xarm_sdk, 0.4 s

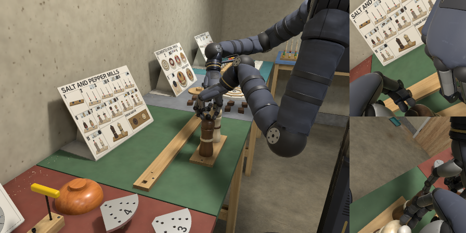R 405 -29 174, 0 0 -100, -38 92 0, 27, tips 15 25 125, 24 67 125, 6 68 125, -10 41 66, -21 39 59. L 398 91 175, 0 -1 -100, -98 -19 0, 27, tips 15 -26 124, 24 -68 126, 7 -68 125, -10 -40 66, -22 -39 59. Base. Camera 120 1014 579, 38 -84 -39, -91 -41 2
right.set_servo_cartesian([405.0, -29.2, 173.6, 179.9, 0.2, -157.4])
right.set_gripper_position(242)
right.move_thumb(14.8, 25.4, 124.7)
right.move_index(23.6, 67.4, 125.0)
right.move_middle(6.2, 68.0, 125.4)
right.move_ring(-9.8, 40.5, 65.8)
right.move_little(-21.4, 39.4, 59.4)
left.set_servo_cartesian([398.4, 91.3, 174.6, -179.8, -0.5, -79.2])
left.set_gripper_position(241)
left.move_thumb(15.1, -25.7, 124.2)
left.move_index(24.2, -68.1, 125.5)
left.move_middle(6.7, -67.7, 125.4)
left.move_ring(-9.7, -40.2, 65.9)
left.move_little(-21.5, -38.5, 59.3)
base.move(0.0, 0.0, 0.0)

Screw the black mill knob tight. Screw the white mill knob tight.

right.set_servo_cartesian([405.0, -28.0, 174.2, 179.8, 0.0, -156.7])
right.set_gripper_position(241)
right.move_thumb(14.9, 25.4, 124.7)
right.move_ring(-9.8, 40.5, 65.6)
right.move_little(-21.2, 39.5, 59.4)
left.set_servo_cartesian([398.0, 91.7, 174.6, -179.8, 0.3, -78.6])
left.set_gripper_position(237)
left.move_thumb(15.6, -25.7, 124.2)
left.move_index(24.2, -67.2, 125.3)
left.move_ring(-9.8, -40.3, 65.3)
left.move_little(-21.2, -38.6, 59.2)
